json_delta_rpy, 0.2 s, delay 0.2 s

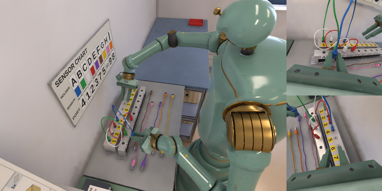R 559 -59 129, 8 53 -84, 99 -12 3, 24. L 444 151 118, 86 -28 -42, -31 -95 0, 14. Base. Camera 269 549 836, 20 -67 -72, -97 -24 -5

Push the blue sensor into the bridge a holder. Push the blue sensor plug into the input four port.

{"right": {"position": {"x": -11.6, "y": -33.3, "z": 4.4}, "rotation": {"roll": -6.9, "pitch": 0.5, "yaw": 0.1}, "grip": 0.19}, "left": {"position": {"x": 3.6, "y": 6.0, "z": -1.3}, "rotation": {"roll": 0.0, "pitch": 0.0, "yaw": 1.3}, "grip": 0.00}}
